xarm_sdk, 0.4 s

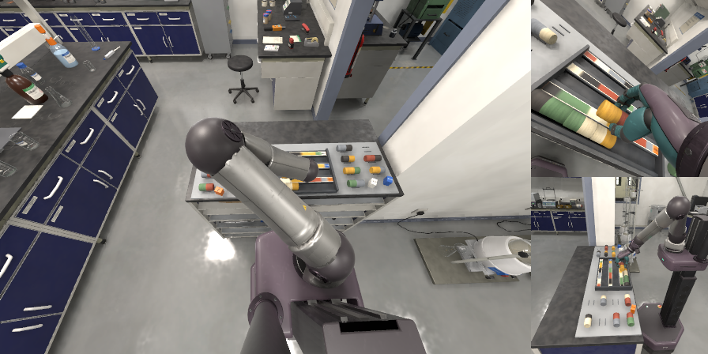R 433 20 103, 0 0 -100, 100 0 0, 29, tips 15 25 124, 23 69 125, 6 69 125, -10 42 56, -22 42 51. Base. Camera 9 153 797, 51 -2 -86, -4 -100 0
arm.set_servo_cartesian([433.4, 19.6, 103.0, 179.7, 0.0, 89.8])
arm.set_gripper_position(260)
arm.move_thumb(15.4, 24.7, 124.2)
arm.move_index(23.3, 69.2, 125.2)
arm.move_middle(6.0, 69.0, 125.1)
arm.move_ring(-10.4, 42.2, 55.9)
arm.move_little(-22.0, 41.6, 50.6)
base.move(0.0, 0.0, 0.0)

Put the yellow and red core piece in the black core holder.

arm.set_servo_cartesian([405.5, -62.8, 91.0, 179.8, 0.1, 89.7])
arm.set_gripper_position(132)
arm.move_thumb(18.3, 54.2, 113.9)
arm.move_index(21.7, 54.0, 120.6)
arm.move_middle(5.5, 54.2, 119.7)
arm.move_ring(-10.6, 42.4, 55.7)
arm.move_little(-21.2, 40.7, 51.3)
